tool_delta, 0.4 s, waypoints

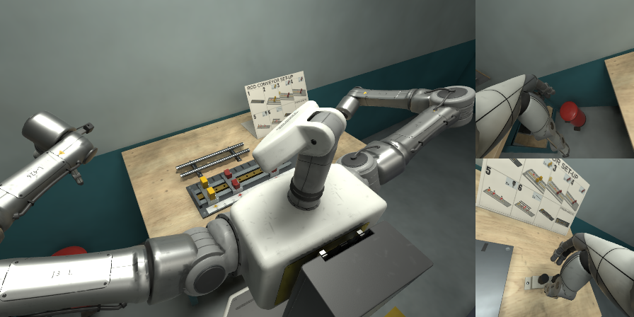R 433 702 978, 0 100 0, -3 0 100, 49, tips 13 18 134, 25 83 136, 7 84 135, -11 43 71. L -529 515 516, 0 100 0, 88 0 -48, 104, tips 9 10 133, 25 -112 135, 7 -113 135, -11 -113 131. Base. Camera 815, 0 66 75, 100 1 0

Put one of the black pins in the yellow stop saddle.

R493505523499499501501t500500500r500500500 L500499500t500500500 B500500500
